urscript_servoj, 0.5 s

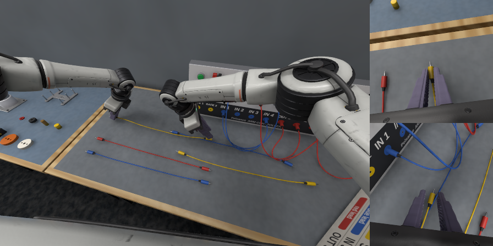R joints 93 -8 -115 66 -92 97 -28, 491 -59 50, 10 -54 -84, -98 -18 0, 27. L joints 98 35 -124 77 -104 81 -53, 558 400 38, 7 53 -84, 99 -14 -1, 12. Torso joints 382. Base. Head 6 50. Camera 147 8 507, 65 7 -76, 10 -99 0
servoj([1.6224, -0.1415, -2.0056, 1.1502, -1.6078, 1.7015, -0.4801]) # right
rq_move(202) # right
servoj([1.7022, 0.6100, -2.1729, 1.3399, -1.8186, 1.4141, -0.9185]) # left
rq_move(232) # left
set_torso([0.382])
set_base([0.000, 0.000, 0.0000])
set_head([0.1008, 0.8639])

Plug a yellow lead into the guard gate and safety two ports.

servoj([1.5644, -0.1609, -2.0348, 1.1032, -1.6315, 1.6670, -0.4868]) # right
rq_move(210) # right
rq_move(255) # left
set_base([0.000, 0.000, -0.0001])
